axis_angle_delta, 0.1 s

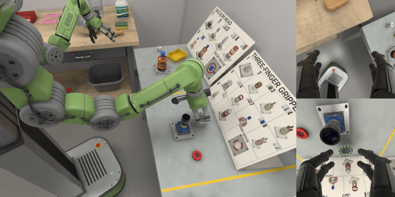R 568 -364 109, 34 -12 -93, 47 88 6, 61, tips 18 -39 147, 18 39 147, -18 39 147, -18 -39 147. L 457 353 139, 35 -3 -94, 59 -77 25, 126, tips 18 74 147, 18 -74 147, -18 -74 147, -18 74 147. Base. Camera 152 -595 690, 36 54 -76, 83 -56 0

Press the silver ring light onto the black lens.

right position: 1.3 -0.4 -1.9; rotation: 0.33 0.94 0.00 10.8; gripper: 6.2; thumb: 0.0 0.0 0.0; index: 0.0 0.0 0.0; middle: 0.0 0.0 0.0; ring: 0.0 0.0 0.0
left position: 0.1 0.0 0.0; rotation: 0.55 0.83 -0.02 0.1
base: 0.0 0.0 0.0
